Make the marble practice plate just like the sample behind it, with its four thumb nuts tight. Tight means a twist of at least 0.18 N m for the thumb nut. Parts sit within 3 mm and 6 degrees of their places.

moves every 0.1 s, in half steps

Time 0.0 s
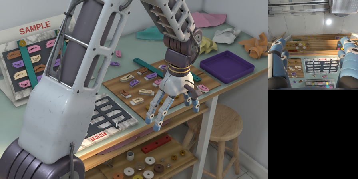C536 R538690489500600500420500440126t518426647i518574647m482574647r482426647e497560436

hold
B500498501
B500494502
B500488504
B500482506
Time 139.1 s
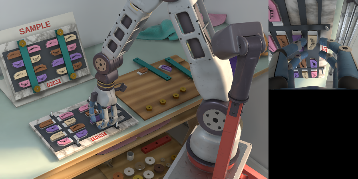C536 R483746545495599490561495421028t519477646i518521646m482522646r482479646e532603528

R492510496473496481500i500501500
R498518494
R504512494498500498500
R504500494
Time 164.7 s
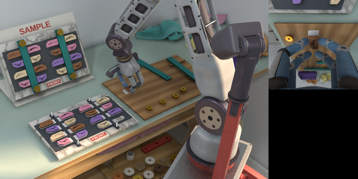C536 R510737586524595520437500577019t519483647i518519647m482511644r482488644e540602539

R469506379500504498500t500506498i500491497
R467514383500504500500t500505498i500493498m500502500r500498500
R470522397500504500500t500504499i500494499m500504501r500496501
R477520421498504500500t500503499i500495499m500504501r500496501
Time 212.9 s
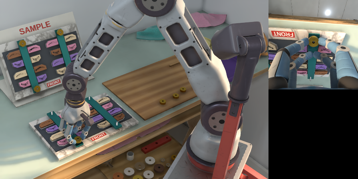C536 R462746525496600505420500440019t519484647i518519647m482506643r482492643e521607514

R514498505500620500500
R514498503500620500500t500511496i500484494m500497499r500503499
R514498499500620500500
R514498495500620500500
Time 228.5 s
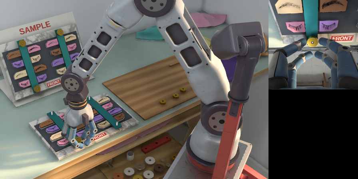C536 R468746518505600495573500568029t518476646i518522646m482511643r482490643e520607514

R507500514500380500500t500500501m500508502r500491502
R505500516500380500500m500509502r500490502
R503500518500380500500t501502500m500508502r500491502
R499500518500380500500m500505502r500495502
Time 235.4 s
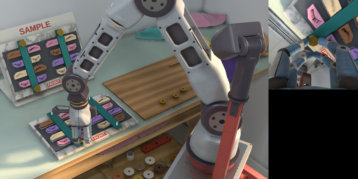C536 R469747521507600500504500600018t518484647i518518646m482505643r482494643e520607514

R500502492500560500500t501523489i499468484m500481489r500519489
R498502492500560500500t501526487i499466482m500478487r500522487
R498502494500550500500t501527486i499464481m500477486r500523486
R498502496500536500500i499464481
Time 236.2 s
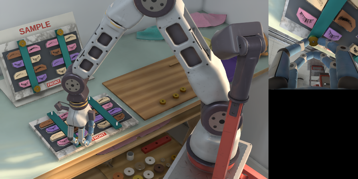C536 R469747519506600497535500594017t517484646i518518646m482505642r482495642e520607514

Ri498464480
R500500500500504500500i498464481
R498500498500522500500i498464481
R496498496500544500500i498464480
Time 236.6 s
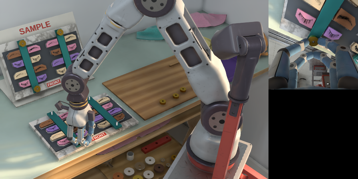C536 R469747519506600497543500590017t517484646i518518646m482505642r482495642e520607514

R496498496500542500500i497464480
Ri497464481
Ri497464481
Ri497464480
Rt503527486i497464480
R500498502500504500500t502517493i498477490m500486492r500514492
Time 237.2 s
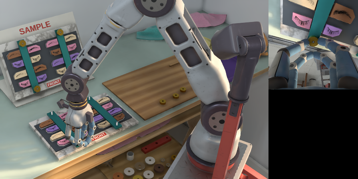C536 R469746519506600496555500584018t517484646i518518646m482505642r482495642e520607514

Rt500503499i500496499m500497499r500503499
R500496502t499500500i500501500m500501500r500499500
R500492502t500500499
R500486502i500501500
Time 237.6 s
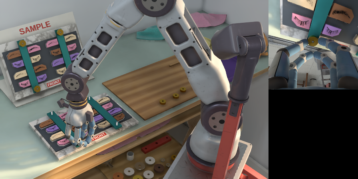C536 R469746519506600496556500583022t516481647i518519647m482507643r482493643e521607514

R500478500t501500499m500500499r500500499
R500478500t500497500i500504500m500503500r500497500
R500486500t501493500i500507500m500513502r500488502
Rm500514503r500486503
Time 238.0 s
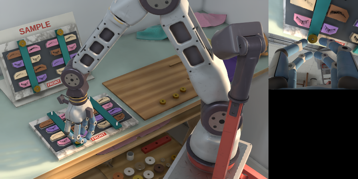C536 R469742519506600496556500583028t517478647i518523647m482511643r482489643e523605514

Ri500503500m500512503r500487503
Rt501499500m500508502r500492502
Rm500505501r500495501
R502488502500484500500t501499500r500497501
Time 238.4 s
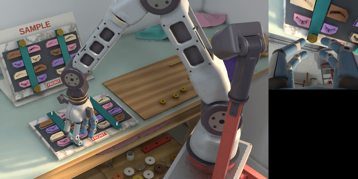C536 R469742519506600496556500583035t518475646i518526647m482523646r482477646e523605514

R508472506500464500500m500502500
R527464523500438500500
R548470546500416500500r500499500
R571482571500404500500
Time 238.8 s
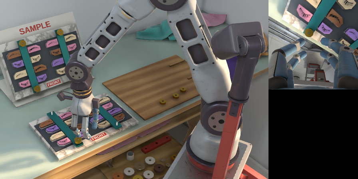C536 R472737522507600498529500596036t519474646i518526647m482525646r482475647e530602515

R587492587500402500500
R598498594500402498500
R598500596500402498500
R594502598502402500500
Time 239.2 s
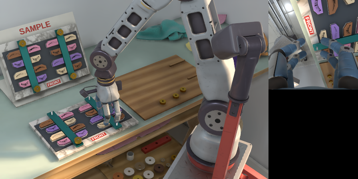C536 R492735542506600502454501589036t519474646i518526647m482526646r482474647e542597520

R590502599502404500500
R590502595502408500500
R588504593502412498500
R585504589502414500500
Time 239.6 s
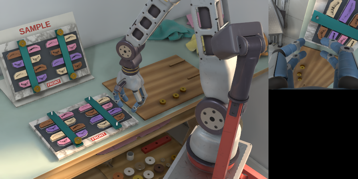C536 R511736561503600506410500543036t519474646i518526647m482526646r482474647e552595526

R581508583502418498500
R581508577502420498500
R575512575502422498500
R573514577500422500500
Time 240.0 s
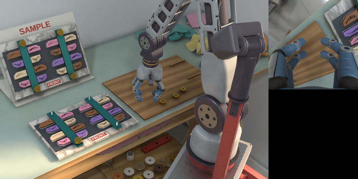C536 R527737577499600507401500488036t519474646i518526647m482526646r482474647e558595532

R567520573500428500500
R558526562502438500500
R544526542502454498500
R523516523502474498500
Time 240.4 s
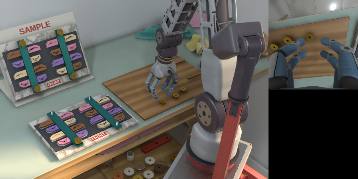C536 R539742589496600505415499448036t519474646i518526647m482526646r482474647e561598542

R506506508
hold
hold
R500516500
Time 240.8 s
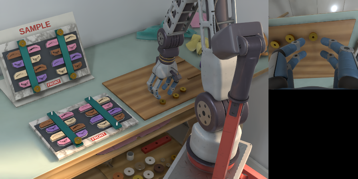C536 R539743590496600506417500444036t519474646i518526647m482526646r482474647e561598543

R498534502
R498542502
R500534500t500501500i500498500m500499500r500502500
R500524500t500505500i500495500m500495500r500505500
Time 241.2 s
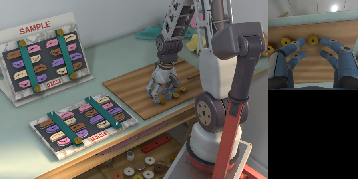C536 R539750590496600506417500444035t519474646i518525647m482526646r482474647e558601550

R500514500t500508500m500492500r500505500
R500506500t500504500i500495500m500496500r500505500
Rt500505500i500495500m500496500r500505500
Rt500504500i500495500m500496500r500505500
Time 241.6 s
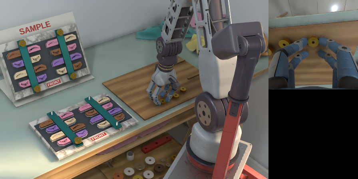C536 R539751590496600506417500444024t519480646i518520647m482520646r482480647e557602552

Rt500503499i500495498m500496499r500504498
Rt500506497i500490496m500492497r500507497
R500492500500494500500m500493497r500507497
R498476500500484500500t500508498i500490497m500493498r500506498
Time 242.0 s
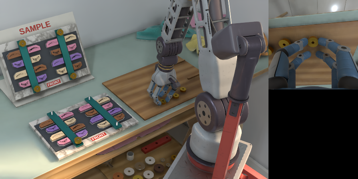C536 R539751590496600506418500443021t519481646i518519646m482512644r482488644e557602551

R488456498500470500500
R472440491500456500500m500498500
R445440482500448500500
R413452471500446500500
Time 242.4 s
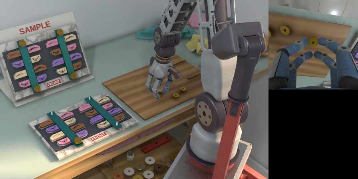C536 R534740588495600505436501423021t519482647i518519646m482508643r482491643e560597541

R390472462500446500500
R382484454498446500500
R380492451498446500500
R376496453498446500500
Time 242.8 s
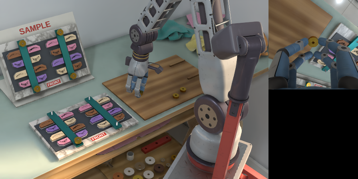C536 R511736580494600503469501405021t519482647i518519646m482508643r482491643e552598536

R374498455500446502500
R372498455498448502500
R374496453498448502500
R376494453498446502500
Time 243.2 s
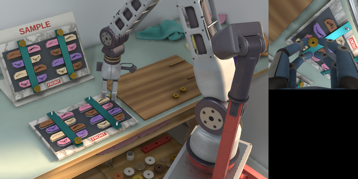C536 R489736572494600500501500400021t519482647i518519646m482508643r482491643e539601534

R380496453500446502500
R382500450500446502500
R380506451498446500500
R376506453498446500500
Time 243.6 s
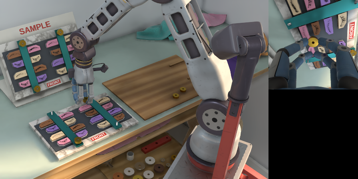C536 R461735561494600498543500410021t519482647i518519646m482508643r482491643e526607532

R376512457498446500500
R382514458500446502500
R399520466500452502500
R421520473500462502500
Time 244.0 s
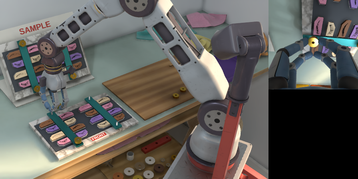C536 R438738552496600495573500431021t519482647i518519646m482508643r482491643e511617531

R451518484498476502500
R478508493
R496502498
hold
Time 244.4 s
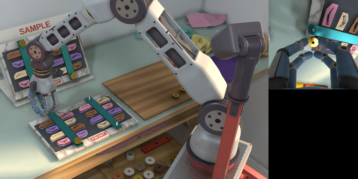C536 R431740550496600494580500440021t519482647i518519646m482508643r482491643e506622531

hold
R508504512
R515510519
R517510521
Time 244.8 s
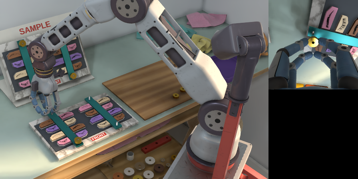C536 R433741552496600494579500439021t519482647i518519646m482508643r482491643e506621532

R513508516
R506506510
R502506504
R500506500
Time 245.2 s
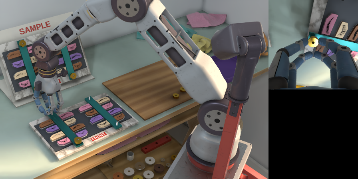C536 R434743554496600494579500439021t519482647i518519646m482508643r482491643e507622533

R502508500
R500508500
R500506500
hold
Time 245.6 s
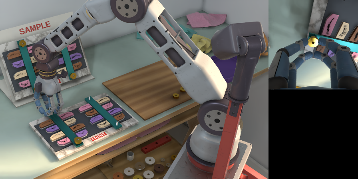C536 R434744554496600494579500439021t519482647i518519646m482508643r482491643e506622533

hold
hold
R500502500t500510496i500486496m500496499r500504499
R500504502t500511496i500485495m500496498
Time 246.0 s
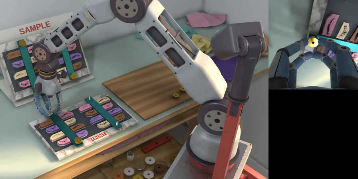C536 R434745554496600494579500439020t519483646i518519647m482507643r482492643e506622533

R500506502t500512496i500484495m500494498r500506499
R500506502502504500500r500505498
R496506502502530500500
R494506506500560500500
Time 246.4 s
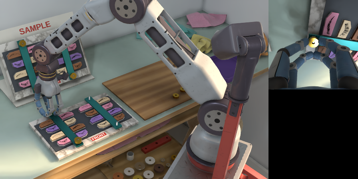C536 R434746555495600496571500429019t518483647i518519647m482506643r482494643e506623533

R492504510500590500500t500508497i500488496m500501500r500499500
R493502514500610500500i500487496m500499500r500501500
R495502516500620500500t500509496i500485495m500498499r500502499
R499502518500622500500t500511496i500482494m500495498r500505498
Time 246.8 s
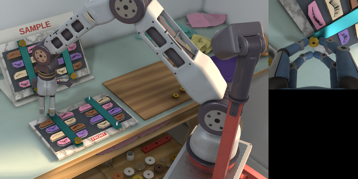C536 R433746558493600500503500400020t518484646i518520647m482507643r482493643e505623533

R503502518502620500500i500483494
R507502518502620500500t500510496
R509500516502620502500
R513500514500622502500
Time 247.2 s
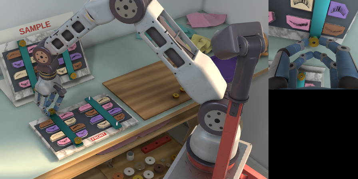C536 R434746561495600505428500431019t518484646i518520647m482506643r482493643e505623533

R514500509500624500500
R516502507500626500500
R518502505502626500500
R520502501502626500500i500482493
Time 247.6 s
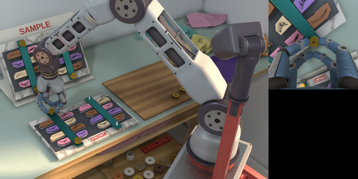C536 R438746562501600507401500511019t518484646i518519647m482506643r482493643e506623533

R518502497500628500500
R516502493500628500500
R514502491500628500500
R512502490500628500500
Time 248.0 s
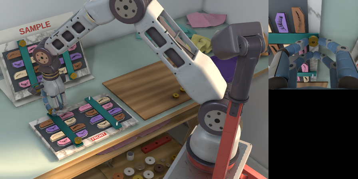C536 R441746560506600504446500584019t518483646i518518646m482506643r482493643e505623533

R508502488500628500500
R505502486500628498500t500512496i500485495
R501502484500628498500
R497502484500628500500
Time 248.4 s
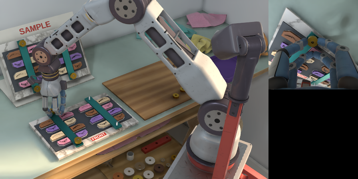C536 R441746556507600498531500595019t518482647i518517646m482506643r482493643e505623533

R495502486500628500500
R492500490500628500500
R488500492500628500500i499487495
R486502495500628500500i499488496
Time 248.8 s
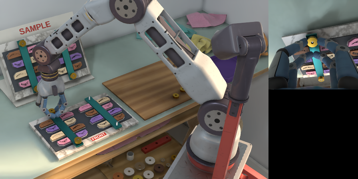C536 R439746554502600493593500537019t518481647i518516646m482506643r482493643e505623533

R486502499500616500500t500506498i500494498m500498499r500502499
R488502500500596498500t500499500i500499500m500501500r500499500
R494502500500548498500i500500499
R502502500500490500500t500499500i500501500m500501500r500499500
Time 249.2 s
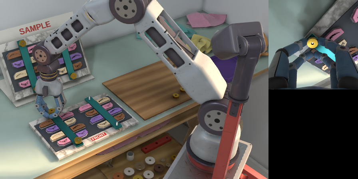C536 R437746554499600493599500486022t518479647i518517646m482507643r482492643e505623533

R510500500500436500500i500501500m500501500r500499500
R514498501500402500500t500499500i500502500m500502500r500498500
R514498503500386500500t501495500i500505500m500506501r500494501
R514498507500382500500t501495499m500511502r500489502
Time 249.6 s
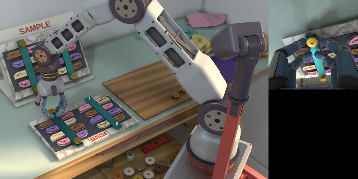C536 R439746554504600494586500551029t518476647i518521646m482511644r482488644e505623533

R512498510500380500500m500511502r500489502
R510498512500380500500t500501499m500509502r500492502
R507498514500380498500t500503500r500495502
R505500516500380498500m500503501
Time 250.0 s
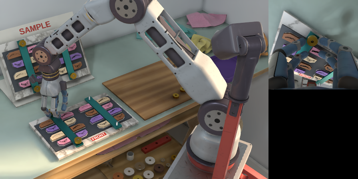C536 R441745557507600499520500598031t519476646i518523647m482521646r482478646e506623533

R501500518500380500500
R497500518500382500500r500499500
R493500516500382500500m500501500
R491500514500380500500
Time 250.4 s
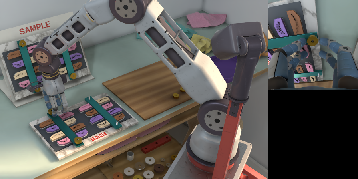C536 R441746560506600504450500586030t519477647i518523647m482522646r482477646e505623533

R490500512500380500500
R488500510500380498500
R484500507500382498500
R484500503500380500500
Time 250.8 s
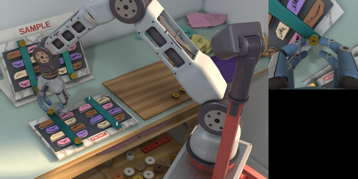C536 R438746563502600507401501511030t519477647i518523647m482523646r482477646e506623533

R482500499498380500500
R482502495500380500500
R484502493500382500500
R488502488500380500500
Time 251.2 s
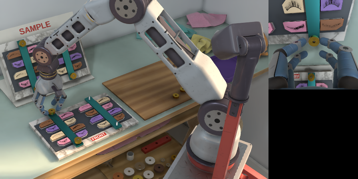C536 R434746561496600506425501434030t519477647i518523647m482523646r482477646e505623533

R492502488500380500500
R493502484500380500500
R495500484500380500500
R497498484500380500500
